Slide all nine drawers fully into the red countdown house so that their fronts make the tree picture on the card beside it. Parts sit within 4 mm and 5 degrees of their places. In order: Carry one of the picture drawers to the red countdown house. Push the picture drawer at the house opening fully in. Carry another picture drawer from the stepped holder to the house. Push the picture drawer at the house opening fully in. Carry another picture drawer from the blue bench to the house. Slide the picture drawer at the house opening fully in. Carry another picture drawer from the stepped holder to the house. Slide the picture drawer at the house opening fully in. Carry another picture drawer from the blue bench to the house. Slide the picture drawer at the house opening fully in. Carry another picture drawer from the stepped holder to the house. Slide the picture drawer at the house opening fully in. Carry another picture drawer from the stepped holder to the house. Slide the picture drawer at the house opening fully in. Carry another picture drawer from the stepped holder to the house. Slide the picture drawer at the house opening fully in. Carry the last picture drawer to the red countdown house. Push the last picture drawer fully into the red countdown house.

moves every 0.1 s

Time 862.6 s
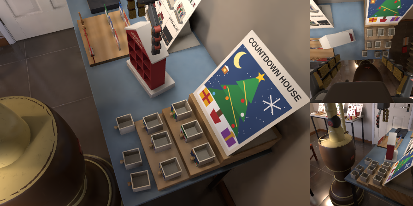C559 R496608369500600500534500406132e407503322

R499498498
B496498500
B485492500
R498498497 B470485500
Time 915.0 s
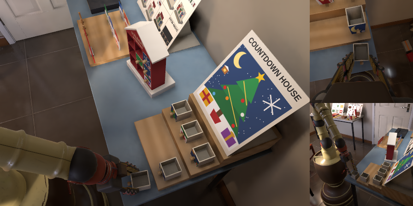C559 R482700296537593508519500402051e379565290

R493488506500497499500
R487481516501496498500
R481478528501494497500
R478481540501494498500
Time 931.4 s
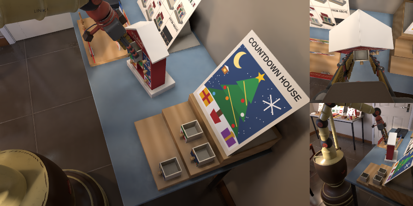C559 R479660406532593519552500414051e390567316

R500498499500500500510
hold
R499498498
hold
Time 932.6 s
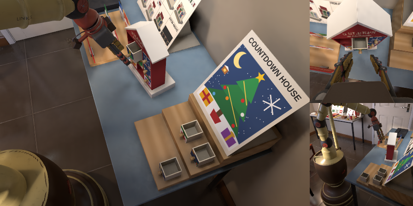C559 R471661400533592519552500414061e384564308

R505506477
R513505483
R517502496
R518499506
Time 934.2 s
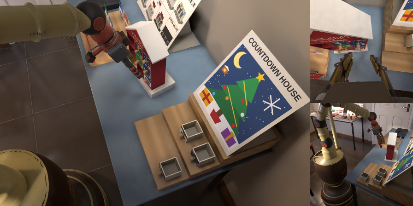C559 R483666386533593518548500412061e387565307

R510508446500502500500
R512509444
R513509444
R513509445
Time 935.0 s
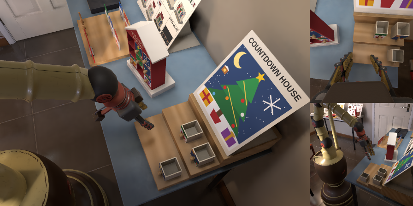C559 R493674340533593518546501411061e382564295

R515509445499502499500
R515509444499502500500
R514509445499503500500
R514508449499506500500
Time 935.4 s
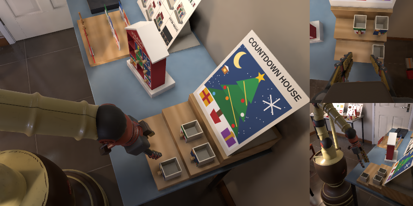C559 R499679317533593517544501410061e384565292

R512508456499507500500
R508506468499507500500
R505503481499506499500
R502500492
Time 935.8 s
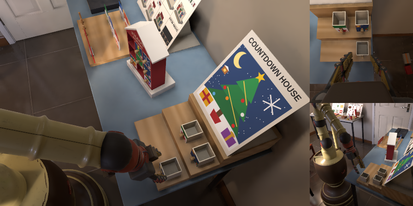C559 R503682302535593514536501407061e387565290

R500499497
hold
R500499500
hold
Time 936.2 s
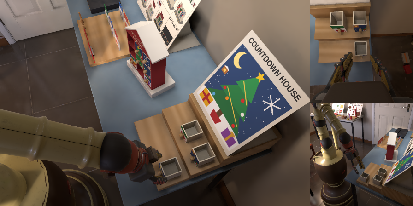C559 R503682302535593513535500406061e387566290

hold
hold
R499499501
hold
hold
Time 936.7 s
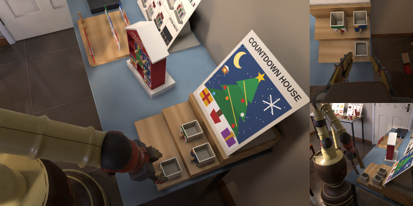C559 R504682302535593513535500406061e388566290

hold
R500501500
R502504501500501500500
R504510502
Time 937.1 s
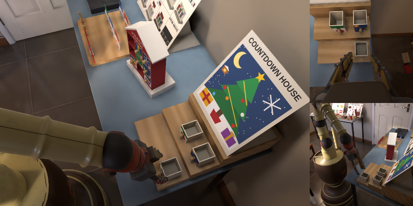C559 R504683302535593513534500406061e389566290

R506515503500501500500
R507518502
R506517502
R504512501
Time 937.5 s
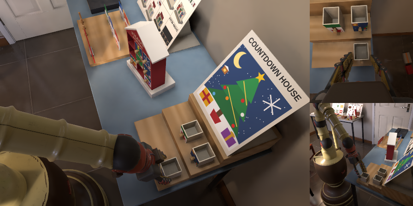C559 R507691304535593513533500406061e395568291

R502507501
hold
hold
R499498499500500500480
hold
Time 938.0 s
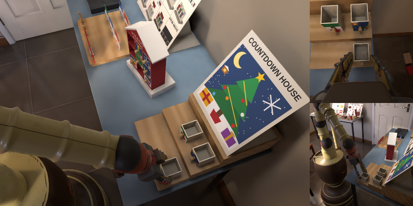C559 R508693304535593513533500406061e397569291

hold
R500499500
hold
hold
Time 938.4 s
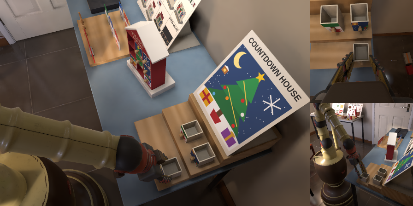C559 R508693304535593513533500406052e397569291

hold
hold
hold
hold
R497494504
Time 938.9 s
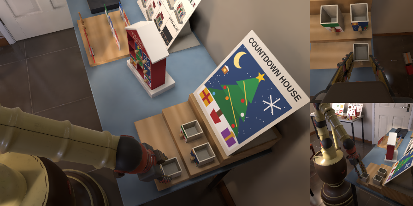C559 R508693304535593513533500406051e397569291

R494490510
R488484521
R483482532
R478480542
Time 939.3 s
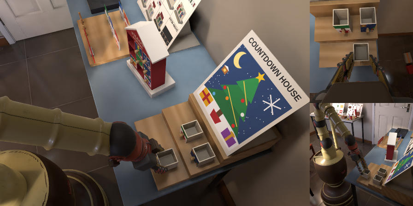C559 R505689310535593512533500406051e391567293

R476480547501499500500
R475482550
R476483550501499500500
R476484550
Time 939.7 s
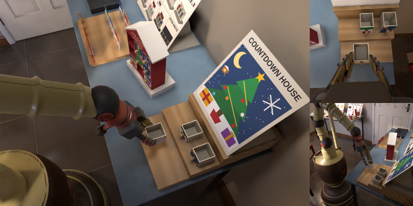C559 R494680333536592512534499406051e383565295

R475484550
R475484550
R475484550501499500500
R476485550
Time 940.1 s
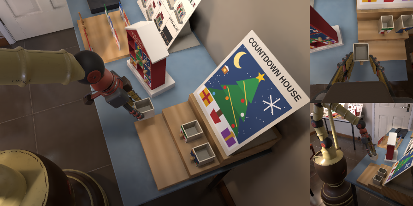C559 R484674355537592512534499406051e379564296

R476486550502499500500
R476486550502498500500
R476485550
R475485550501499500500
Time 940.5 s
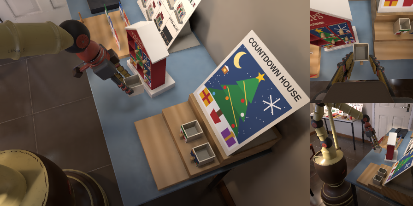C559 R476669374537592513535499406051e379564300

R476486551502498499500
R477487551
R478486551502497499500
R482487548502496497500
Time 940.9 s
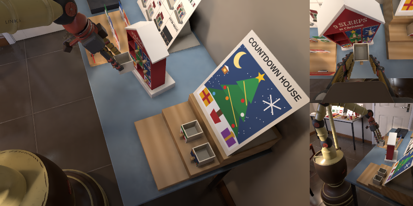C559 R465663399539591515538499407051e381564307

R487488542503496496500
R492491530503496497500
R497493519502497498500
R500496508
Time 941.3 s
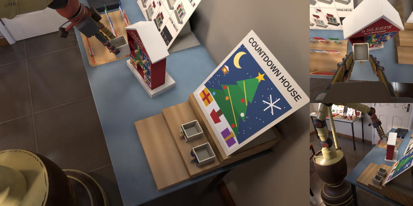C559 R462660413542589519542500409051e382565313

R500497502501499499500
hold
hold
hold
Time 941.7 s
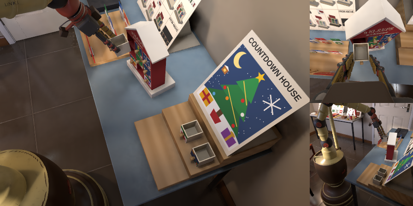C559 R462660414542588520543500410051e382565313

hold
R500498498
R500498497
hold
hold
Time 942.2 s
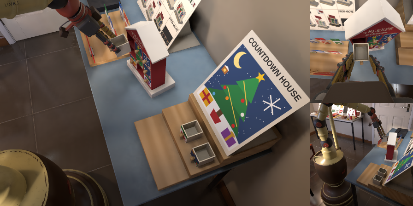C559 R462660413542588520543500410051e382565313

hold
R501498501
R503498502
R504500504
R504501505
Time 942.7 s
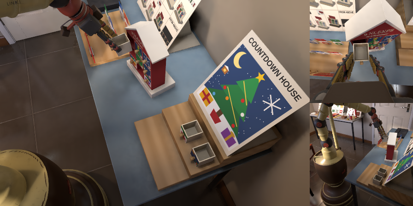C559 R463660414542588520543500410051e383566314

R504501505
R505500505500499501500
R509497503499496503500
R513495502498493506500
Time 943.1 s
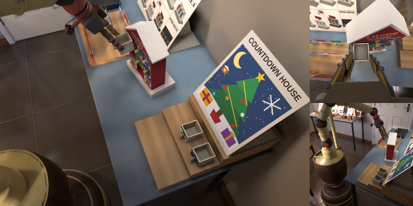C559 R465661417541589520544500410051e385567317

R516494504498492506500
R515496505497494505500
R508496502
R502497500
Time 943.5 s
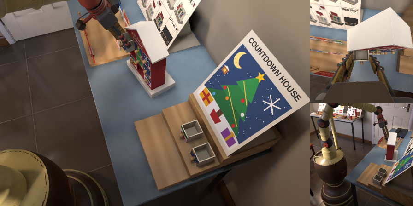C559 R472660419531593520552500415051e391568321

hold
hold
R500498498500499500514
R500498499500499500510
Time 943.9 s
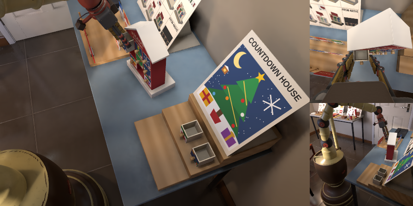C559 R471660419532593520553500415051e390568321

hold
hold
hold
hold
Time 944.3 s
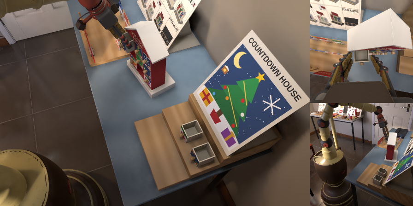C559 R471660419532593520553500415064e391568321

R499499498
R495499495
R490500492
R480501486
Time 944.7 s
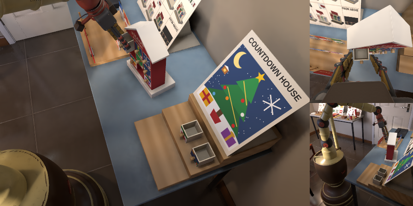C559 R470660417532593520553500415061e389568320

R475503481
R480505476500501500500
R492507474
R505507477
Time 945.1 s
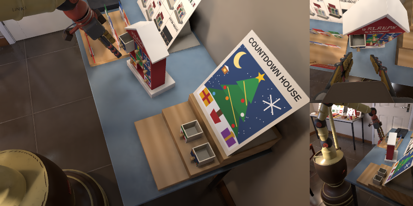C559 R462663409532593520552500415061e383565312

R513505484
R517502495
R518499505
R516497509
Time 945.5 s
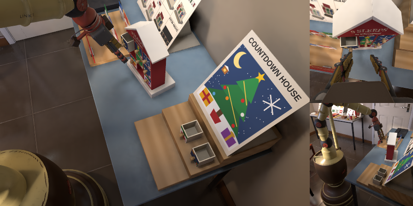C559 R469664406531593520552500415061e386566313

R513497508
R509497505
R506497503
R503497501
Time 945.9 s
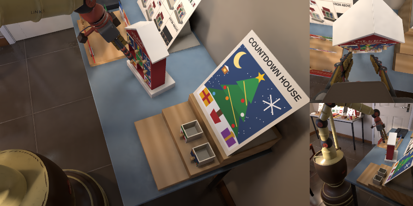C559 R473664409531593519552500415061e389567316

hold
hold
R499499493
R500500486
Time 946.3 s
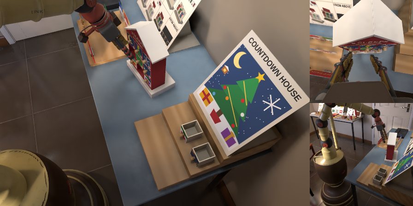C559 R474664408532593519552500415061e389567316

R503501474500501500500
R508502464500502500500
R516503457500503500500
R523504453
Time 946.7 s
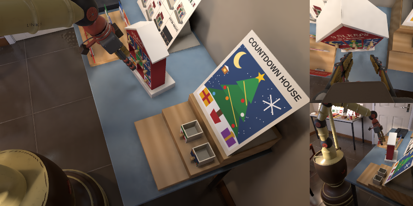C559 R477665395532593519550500413061e387565309

R528505453500502500500
R530505455500503500500
R531504456499503500500
R532504456499503500500
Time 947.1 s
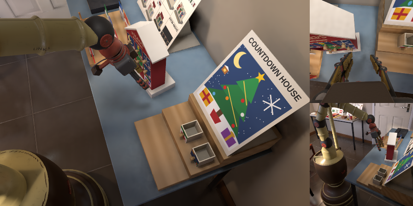C559 R490668376532593518547501412061e388565305

R533504456499503499500
R534504457499503499500
R534504457499503499500
R534504457500504499500
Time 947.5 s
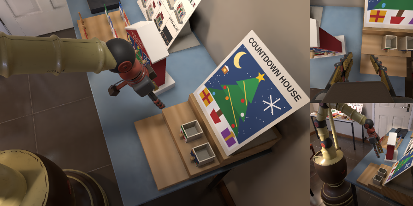C559 R502670360533593517544501410061e394566302

R533504457500504499500
R532504457499504499500
R529504461499505499500
R525504466499505499500
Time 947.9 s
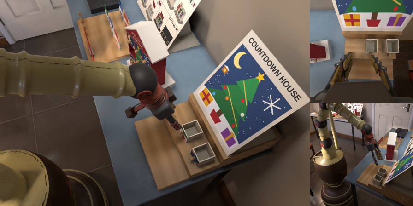C559 R517673340534593515538501408061e401568300

R518501476500505499500
R511501485500504500500
R505499493
R501498498499501499500
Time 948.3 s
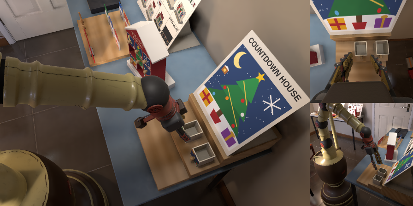C559 R523674333535593513534501406061e405569299

R499498500
hold
hold
hold
R500501500
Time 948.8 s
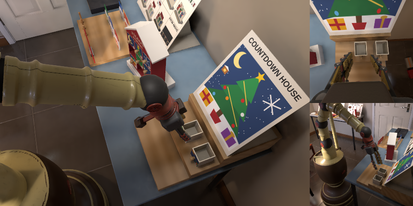C559 R523674333535593512533500406061e404569299

R501505501
R503511502
R506516502
R507518502
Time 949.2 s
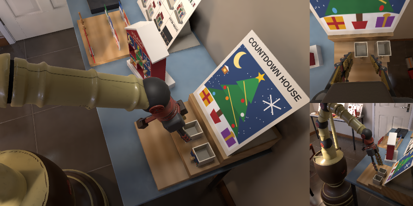C559 R525679334535593512533500406061e408571300

R506517502
R504512501
R502506500
R500501499
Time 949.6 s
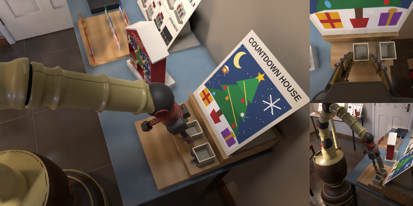C559 R527685335535593512533500406061e412573301

hold
hold
R500499499500500500480
hold
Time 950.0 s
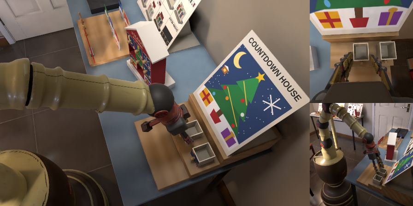C559 R527685335535593512533500406061e412573301

hold
hold
hold
hold
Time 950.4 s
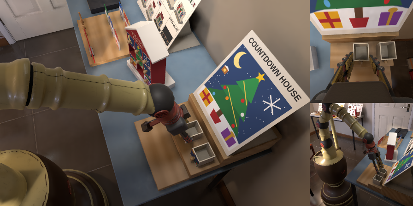C559 R527685335535593512533500406052e412573301

hold
hold
hold
hold
R496494501
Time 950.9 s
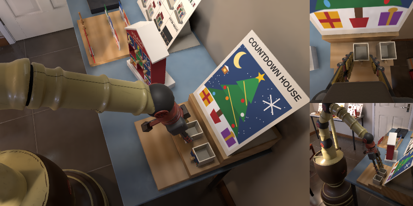C559 R527685335535593512533500406051e412573301

R491490503
R481486510500499499500
R471485518501498498500
R463488527501498498500
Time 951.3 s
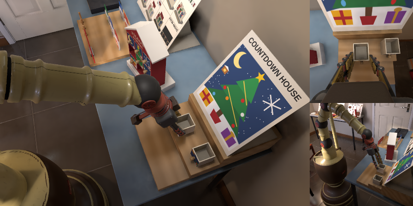C559 R518680341537592513535499406051e404570301

R459494531501498498500
R458499533501498499500
R458501534501498499500
R458503534501498499500
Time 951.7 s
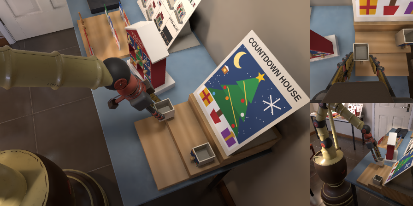C559 R503680354539591514537499407051e393567302

R458505534501498499500
R458506534502498500500
R459506536502498500500
R461506537501498499500
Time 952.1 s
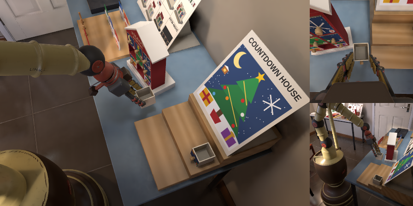C559 R484683371541590517539499408051e385567303

R464507539501498499500
R468508542502498499500
R472508544
R479508542501498500500
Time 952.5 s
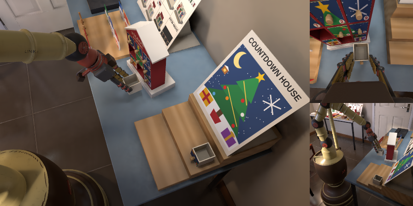C559 R471687389543589518541499409051e384568308

R488506538501498500500
R494504528
R498501517
R500499507501499499500
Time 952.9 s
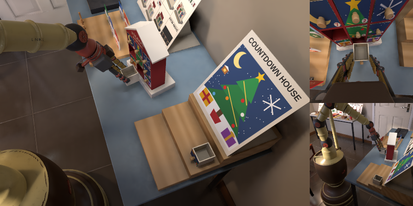C559 R469689400542589519542499409051e387571315

hold
hold
hold
R502499501
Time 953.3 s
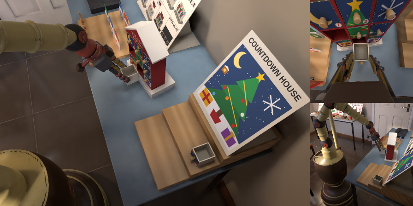C559 R469689401543588520543499410051e387571315

R505499503
R506500504501501500500
R505501504
R504501505
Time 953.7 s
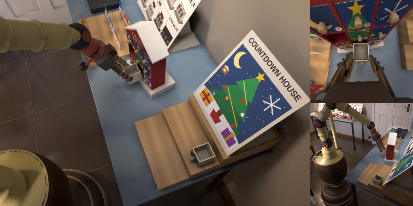C559 R471690403543588520542500409051e389572317

R505500505500499500500
R509497504498496503500
R513495502497493506500
R516495504497493506500
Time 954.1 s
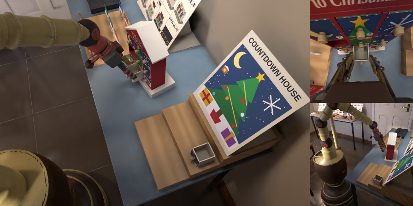C559 R476690405536591520548500412051e393572320

R514495504498494505500
R508496502
Re508499506
R499498499
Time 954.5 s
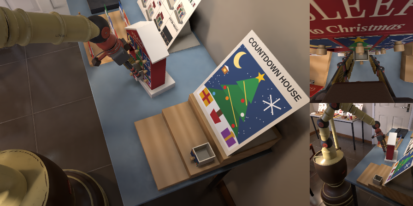C559 R479689406533592520551500414051e397573322

R499498499500500500500
hold
hold
R499498499500500500514
R499498498500500500510
